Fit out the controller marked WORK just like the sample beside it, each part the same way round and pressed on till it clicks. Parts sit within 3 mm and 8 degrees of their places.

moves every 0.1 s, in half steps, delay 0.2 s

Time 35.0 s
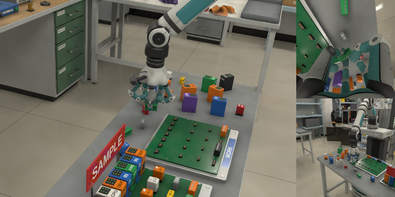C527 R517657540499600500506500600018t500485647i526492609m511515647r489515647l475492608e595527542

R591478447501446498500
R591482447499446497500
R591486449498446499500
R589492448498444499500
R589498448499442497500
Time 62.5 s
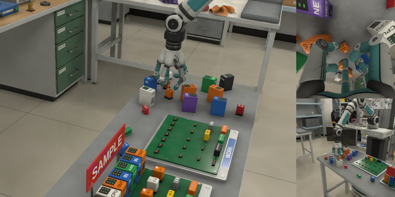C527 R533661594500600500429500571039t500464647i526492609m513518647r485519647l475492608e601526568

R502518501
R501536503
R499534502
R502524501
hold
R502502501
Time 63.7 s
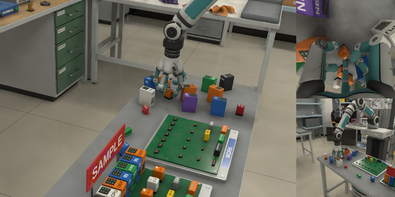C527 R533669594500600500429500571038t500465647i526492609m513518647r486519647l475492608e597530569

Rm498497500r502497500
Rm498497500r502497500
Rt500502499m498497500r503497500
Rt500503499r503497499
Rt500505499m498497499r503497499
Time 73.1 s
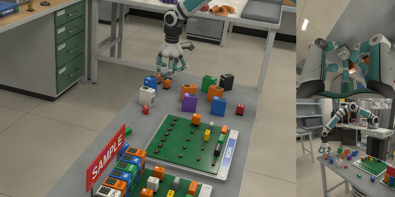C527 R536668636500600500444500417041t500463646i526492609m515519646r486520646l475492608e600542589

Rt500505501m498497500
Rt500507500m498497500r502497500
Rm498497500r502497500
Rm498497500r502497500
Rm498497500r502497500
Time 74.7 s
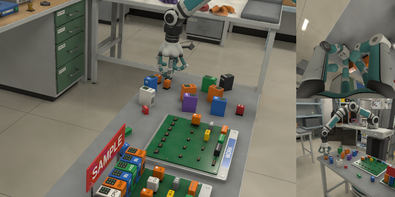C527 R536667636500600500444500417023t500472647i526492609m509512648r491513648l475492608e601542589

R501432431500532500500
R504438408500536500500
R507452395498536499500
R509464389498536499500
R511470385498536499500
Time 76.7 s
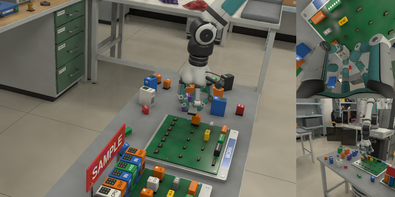C527 R547649525499600501404499527023t500472647i526491609m509512648r491513648l475492608e615509536

R504536500
R503516503
hold
R502498501
hold
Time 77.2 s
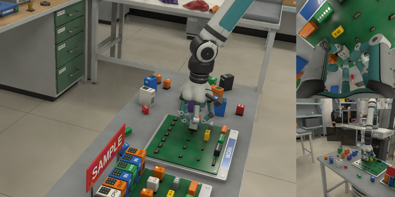C527 R549660522499600500406499533023t500472647i526491609m509512648r491513648l475492608e608514532

hold
hold
hold
R503496503
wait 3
R501502503503504499500
R501506503503506499500
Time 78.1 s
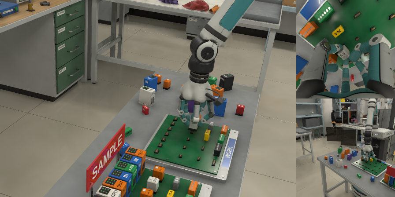C527 R549660522499600500406499533023t500472647i526491609m509512648r491513648l475492608e608514533

R501506503501504498500
R501506503
R502508501
R502506501
hold
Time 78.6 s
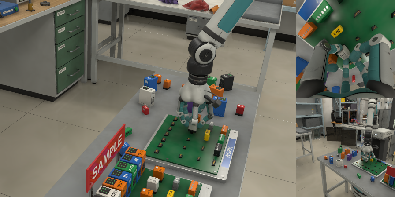C527 R548662522500600501407500536023t500472647i526491609m509512648r491513648l475492608e606516532

Rt500503500m499500499r500499499
Rt500504499
Rt500506499m499500499r499499499
Rt500495499m502503500r497502500
R502500501t500495499r497502500
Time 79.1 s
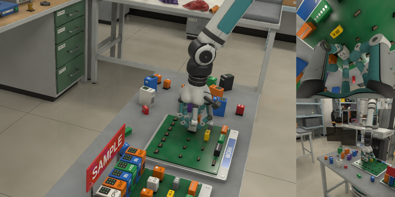C527 R548662522500600501407500536023t500472647i526491609m509513647r491513647l475492608e606516532

Rm503502500r497502500
Rt500493500m503502500r498503500
Rm502503500r498503500
Rm502503500r498503500
Rt500499500m502503500r498503500
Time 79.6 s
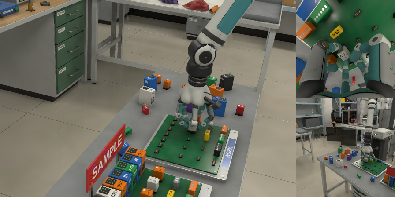C527 R548663522500600501407500536032t500467646i526491609m512516647r488516647l475492608e606516532

hold
Rt500501500r500501499
hold
hold
R503482503
R504462506500498500500
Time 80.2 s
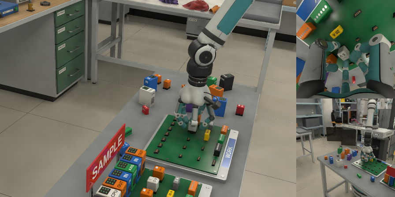C527 R548663522500600501407500536040t500463646i526491609m514519647r486519646l475492608e606516532

R508444523500492500500
R511440546500486500500
R511452576500478500500
R510468602500472500500
R508484612500470500500
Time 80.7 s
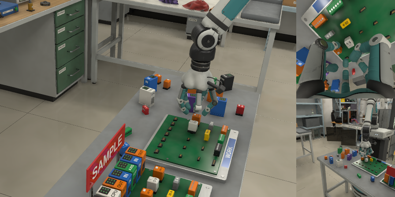C527 R550651530500600501404499528040t500463646i526492609m514520647r486519646l475492608e613510536

R507494613500470500500
R505500613500472500500
R502502614500472500500
R501508613502472501500
R499512610502472501500
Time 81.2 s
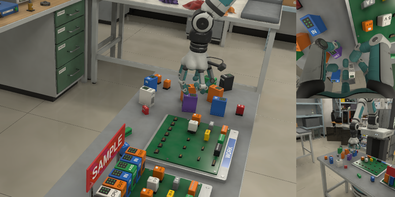C527 R551648560500600500400500500040t500463646i526491609m514520647r486519646l475492608e617507549

R499514597503474499500
R495514578503478499500
R494516552502486501500
R497514529500494500500
R500508511
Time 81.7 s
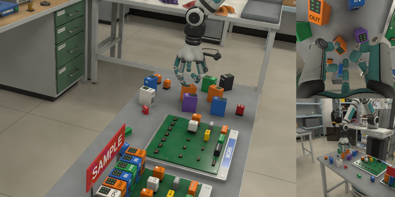C527 R550652586500600500403500476040t500463646i526491609m514520647r486519646l475492608e613512562

hold
hold
hold
Rt500490501m502503500r497503500
hold
Rt500490501r498503500
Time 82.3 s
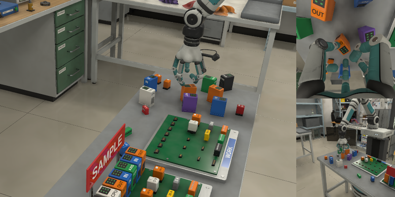C527 R550654589500600500403500475040t500463646i526491609m514520647r486519646l475492608e612514564

Rt500490500m501502500
Rt500491500
Rt500491499
Rt500493499
hold
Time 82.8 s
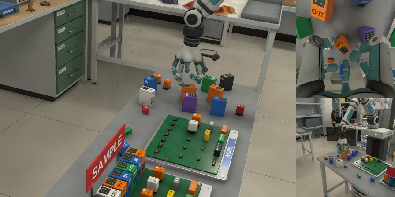C527 R550654589500600500403500475056t500448647i526491609m516523647r484522646l475492608e612514564

R502498501
hold
hold
R502518501500498500500
R501534503
R501534503
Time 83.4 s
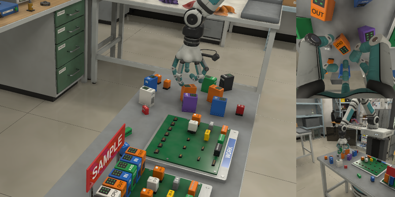C527 R549654589500600500403500475061t500441646i526492609m516523647r484523646l475492608e612514564

R504524502
R504512500
hold
R502498501
hold
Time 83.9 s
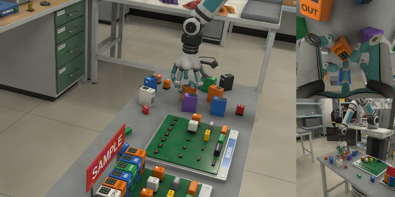C527 R550661589500600500403500474061t500441646i526491609m516523647r484523646l475492608e607518566

Rt500510500m498497500r502497500
hold
Rt500508500m498497500
Rm498497500r502497500
Rm498497500r502497500
Rm498496500r502497500
Rm497496499r502497500
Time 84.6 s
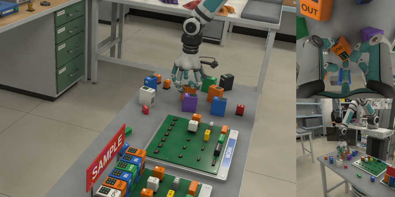C527 R549661589500600500403500474049t500450647i526491609m514520647r486520646l475492608e607518566

Rr502497500
Rt500501500m498497499
Rt500502500m497495499r502497500
Rt500503500r503496499
Rt500504499m498495498
Rt500505499m498495498r503496498
Rt500507499
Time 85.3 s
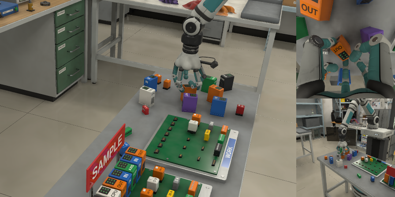C527 R549661589500600500403500474042t500450647i526491609m511515647r489515647l475492608e607518566

R502496501t500508498m499497498
R502490501
R503474499
R504454495
R503422482500504500500
R501400466500510500500
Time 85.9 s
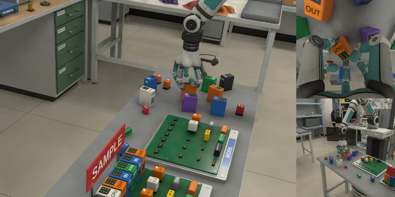C527 R550657589500600500403500474041t500451646i526491609m511515647r490515647l475492608e609516565

R490410442500522500500
R474438422500534500500
R460474409498540499500
R454504403498542499500
R455528401498542499500
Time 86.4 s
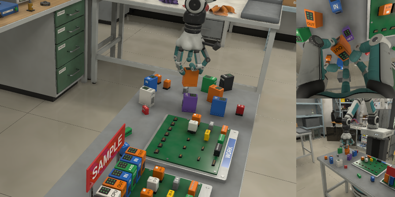C527 R545637573500600501400500494041t500451646i526491609m511515647r490515647l475492608e620506555

R462540404498538499500
R473548413497530501500
R483548428499522502500
R491540453499512502500
R498528478
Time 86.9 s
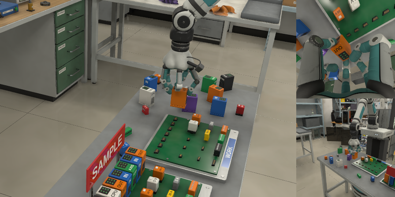C527 R535647547501600500404501529041t500451646i526491609m511515647r490515647l475492608e609513546

R502514494497502501500
hold
hold
R504500502502500501500
R504504502503502503500
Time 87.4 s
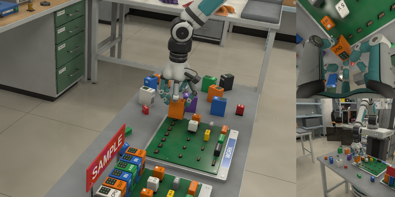C527 R534652542500600499406501533041t500451646i526492609m511515647r490515647l475492608e605516543

R504508502
R501508503
R501506503
R502504501
R502504501
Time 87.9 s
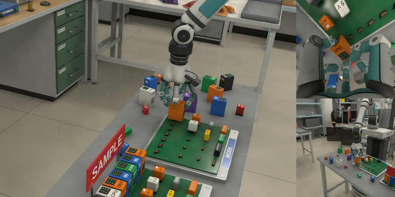C527 R534655543499600501406499534041t500451646i526491609m511515647r490515647l475492608e604517543

R502502501
Rt500499501m499499500r498499499
Rm499499499
Rt500490501m502503500r497502500
Rt500488499r497503500
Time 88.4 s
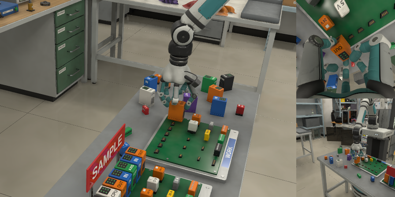C527 R534655543499600500406499534042t500450647i526491609m511515647r490515647l475492608e603517543

Rm503503500r498504500
Rt500498499m503503500r498504500
Rt500503500m503503500r498504500
Rm502503500
Rt500503501
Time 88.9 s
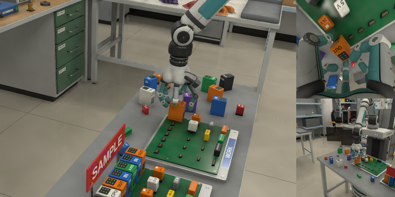C527 R534655543499600501406499534056t500439646i526491609m514519647r487519646l475492608e603517543

hold
Rt500501500r499500500
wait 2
R504480502
R506462507500502500500
R516446524501504498500
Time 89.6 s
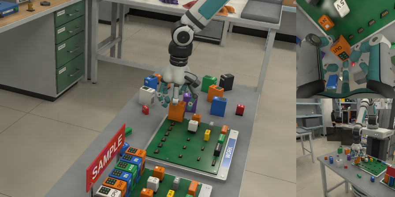C527 R534655543499600501406499534057t500443646i526491609m515521647r485521646l475492608e603517543

R526440546500504496500
R536458576498506495500
R543486598496508494500
R546510608497508492500
R541524608497508492500
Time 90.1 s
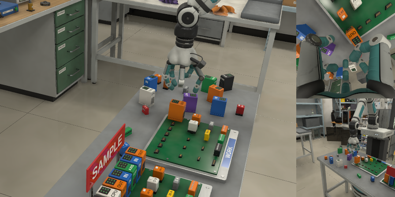C527 R540643556502600500407502538057t500443646i526491609m515521647r484521646l475492608e612510547

R537536609499508493500
R533540609498508495500
R528544609498506495500
R523544607500506496500
R515542593499506497500
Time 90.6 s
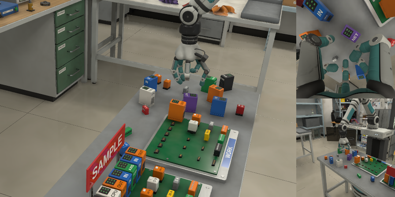C527 R550652586508600495411509544057t500443646i526491609m515521647r484521646l475492608e611514562

R509538577501504498500
R504528552
R501518529
R502508512500500500500
R501500503
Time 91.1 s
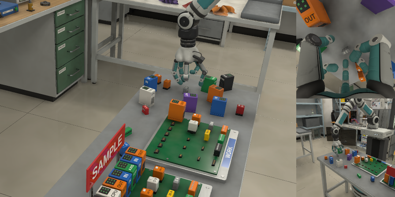C527 R553662607510599494413512547057t500443646i526491609m515521647r484521646l475492608e606524576

hold
hold
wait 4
Rt500509501m498497500r502497500
Rt500505503
Rt500505503
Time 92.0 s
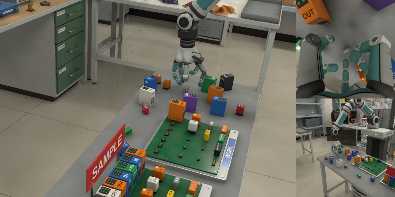C527 R553663607510599494413512547057t500443646i526491609m515521647r485521646l475492608e606525577

Rt500505502
R501500498t500508501
Rt500509500
R503498499t500510500
Rt500510499
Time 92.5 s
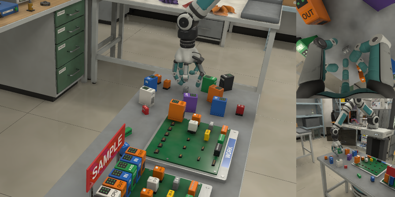C527 R553663607510599494413512547045t500455650i526491609m513518647r486518646l475492608e606525577

Rt500510499
Rt500510499
Rt500510499
Rt500510498
R502502501t500508498
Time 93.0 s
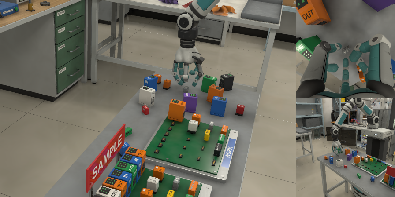C527 R553663607510599494413512547034t500470649i526491609m513518647r486518646l475492608e606525577

R500518500
R500536500500498500500
R500536500
R500526500
R502512501
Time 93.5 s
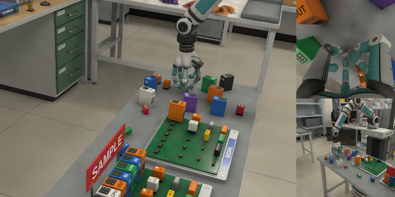C527 R553669607511599494412512546028t500480647i526491609m513518647r486518646l475492608e604528578

hold
hold
hold
Rt500505500m498497500r502497500
hold
Rt500505500m498497500r502497500
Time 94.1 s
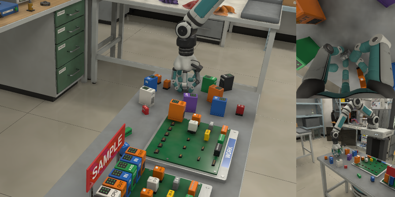C527 R553671607511599494412512546028t500480647i526491609m513518647r487518646l475492608e602530579

Rm498497500r502497500
Rm498497500r502497500
Rm498497500r502497500
Rm498497500r502497500
Rt500501499m498497500r502497500
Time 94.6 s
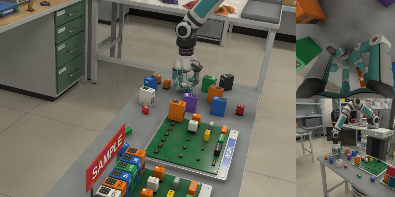C527 R553671607511599494412512546017t500485647i526491609m510514647r489514647l475492608e602530579

Rt500502499m498497500r502497500
Rt500503498m497497499r503497500
Rt500504498m496496498r503497499
Rm496496497r504496497
Rt500504499m498496497r502497498
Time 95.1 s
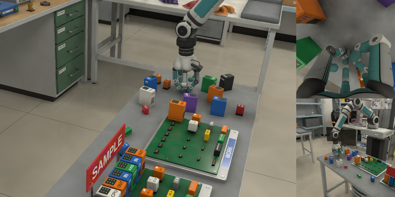C527 R553671607510599494412512546014t500485647i526491609m509512648r491512648l475492608e602530579

R502496501m500497498r500498498
R501490498
R502474496
R500458489
R499436467
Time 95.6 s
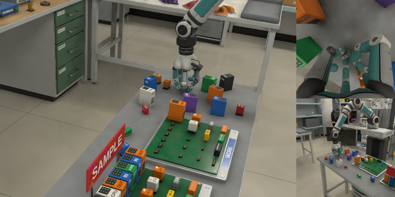C527 R553670607511599494412512546013t500486647i526491609m508512647r492513647l475492608e603529578

R498420438
R496424412500498500500
R496440396500496500500
R498456386500494500500
R500466381500494500500
